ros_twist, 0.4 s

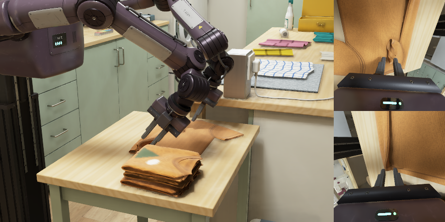R 450 -72 49, -63 0 -78, 78 0 -63, 22. L 495 160 54, -46 0 -89, -89 0 46, 22. Base. Camera 914 -1089 494, -36 88 -31, 93 37 -1

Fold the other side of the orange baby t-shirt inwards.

right_twist: {linear: {x: 0.059, y: -0.001, z: 0.013}, angular: {x: -0.01, y: -0.31, z: -0.02}}
right_gripper: {position: 0.026}
left_twist: {linear: {x: 0.074, y: -0.003, z: 0.013}, angular: {x: 0.00, y: -0.25, z: 0.00}}
left_gripper: {position: 0.025}
cmd_vel: {linear: {x: 0.000, y: 0.000}, angular: {z: 0.000}}
